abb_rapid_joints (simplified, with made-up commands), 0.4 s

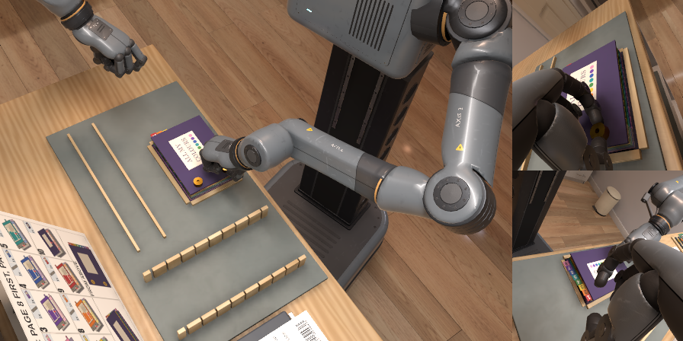R joints 8 98 -34 97 -47 77 64, 379 -366 174, 0 0 -100, -31 95 0, 18, tips 17 22 108, 26 70 109, 6 44 75, -13 40 66. L joints 59 41 -95 118 44 -34 16, 360 -89 44, 0 -2 -100, -5 100 -2, 6, tips 18 -29 108, 25 -58 109, 6 -45 64, -13 -42 57. Torso joints 731. Camera 903 357 1091, -47 -31 -83, -63 77 6
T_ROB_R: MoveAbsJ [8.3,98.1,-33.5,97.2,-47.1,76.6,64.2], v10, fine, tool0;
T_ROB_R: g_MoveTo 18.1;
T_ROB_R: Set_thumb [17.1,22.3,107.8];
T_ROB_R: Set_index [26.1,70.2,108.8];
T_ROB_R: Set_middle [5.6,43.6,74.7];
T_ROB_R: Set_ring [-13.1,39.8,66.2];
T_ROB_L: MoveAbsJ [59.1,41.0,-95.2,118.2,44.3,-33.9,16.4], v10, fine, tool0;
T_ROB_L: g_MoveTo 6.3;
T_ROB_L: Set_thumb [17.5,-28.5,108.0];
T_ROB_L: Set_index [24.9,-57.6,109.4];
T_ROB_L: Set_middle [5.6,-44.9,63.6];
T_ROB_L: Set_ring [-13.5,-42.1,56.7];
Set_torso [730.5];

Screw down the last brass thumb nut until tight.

T_ROB_R: MoveAbsJ [8.3,98.1,-33.5,97.2,-47.0,76.6,64.2], v10, fine, tool0;
T_ROB_R: g_MoveTo 17.9;
T_ROB_R: Set_thumb [17.1,22.0,107.7];
T_ROB_R: Set_index [26.2,70.1,108.8];
T_ROB_R: Set_middle [5.6,43.7,74.6];
T_ROB_R: Set_ring [-13.2,39.9,66.1];
T_ROB_L: MoveAbsJ [73.3,38.1,-102.8,115.0,71.6,-25.1,-9.6], v150, fine, tool0;
T_ROB_L: g_MoveTo 0.0;
T_ROB_L: Set_thumb [18.0,-32.0,106.1];
T_ROB_L: Set_index [23.9,-49.6,105.2];
T_ROB_L: Set_middle [5.6,-44.8,63.9];
T_ROB_L: Set_ring [-13.3,-41.7,56.9];
